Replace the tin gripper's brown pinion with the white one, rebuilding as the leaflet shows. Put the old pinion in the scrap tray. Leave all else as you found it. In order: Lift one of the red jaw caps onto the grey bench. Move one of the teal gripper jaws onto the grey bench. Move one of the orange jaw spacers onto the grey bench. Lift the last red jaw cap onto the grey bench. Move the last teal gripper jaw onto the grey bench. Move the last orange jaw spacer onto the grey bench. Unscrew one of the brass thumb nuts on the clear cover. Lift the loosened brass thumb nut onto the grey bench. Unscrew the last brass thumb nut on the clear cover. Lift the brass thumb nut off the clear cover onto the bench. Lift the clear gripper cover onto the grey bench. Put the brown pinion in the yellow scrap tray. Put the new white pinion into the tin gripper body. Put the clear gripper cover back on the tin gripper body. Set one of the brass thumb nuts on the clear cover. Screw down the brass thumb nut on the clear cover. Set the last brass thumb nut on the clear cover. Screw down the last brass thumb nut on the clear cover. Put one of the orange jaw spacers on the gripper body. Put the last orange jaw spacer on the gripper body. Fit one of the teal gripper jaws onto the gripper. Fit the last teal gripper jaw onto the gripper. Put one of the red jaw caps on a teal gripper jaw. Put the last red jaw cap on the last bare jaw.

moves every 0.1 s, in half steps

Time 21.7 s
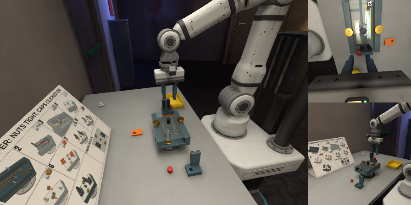C530 R514579382500600500401500487032e599486388

R502556501
R500538500
R500518500
hold
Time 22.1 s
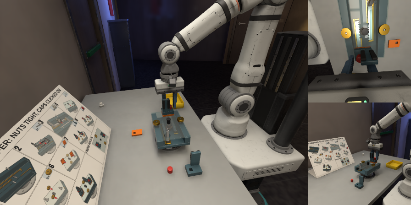C530 R514588382500600500401500487032e595486388

hold
R502498501500500500468
hold
R500500500
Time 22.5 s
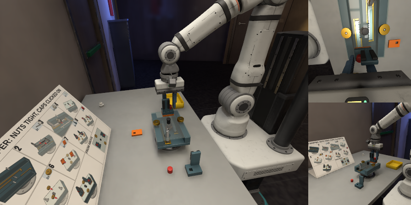C530 R514588382500600500401500487024e595486388

hold
hold
hold
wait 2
R500480500
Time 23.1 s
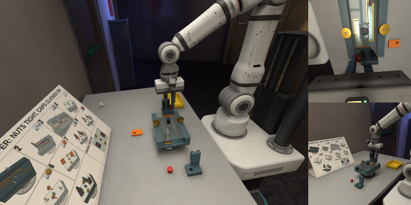C530 R514587382501600500401501487018e595486388

R497462503
R485462523
R471484543
R454506564500500500500
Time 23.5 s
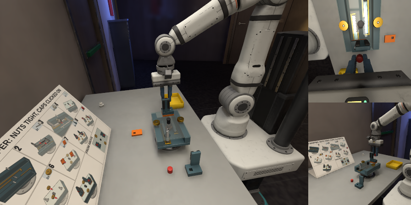C530 R510582388500600500401500487018e595486388

R449522575
R449542575
R452558569
R460574559
